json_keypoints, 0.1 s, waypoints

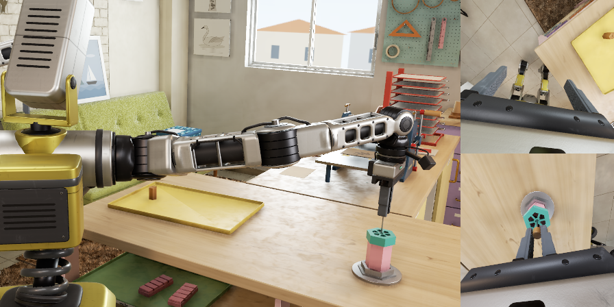R -35 -759 165, 1 0 -100, -75 66 -1, 15. L 402 35 296, 0 0 -100, 0 -100 0, 110. Base. Camera -1055 -187 569, 95 -19 -25, -19 -98 4
{"right": {"points": [-35.7, -759.4, 285.3, -21.6, -770.7, 165.4, -47.5, -747.8, 165.2]}, "left": {"points": [402.1, 35.2, 416.2, 402.3, -29.9, 296.3, 402.1, 100.1, 296.2]}, "base": [0.0, 0.0, 0.000]}

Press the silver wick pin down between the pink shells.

{"right": {"points": [-33.9, -759.1, 269.0, -26.9, -765.6, 148.9, -41.9, -752.3, 149.0]}}
